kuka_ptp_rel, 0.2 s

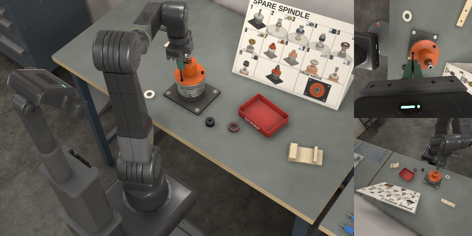R joints -29 13 94 0 73 102, 420 123 196, 0 0 -100, 96 28 0, 4. Torso joints 421. Base. Camera -405 -671 1349, 43 45 -78, 64 -77 -9

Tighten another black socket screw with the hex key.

PTP_REL {A1 -0.07, A2 -0.54, A3 -0.52, A4 -0.01, A5 0.98, A6 -0.20}
GRIP(0.1)
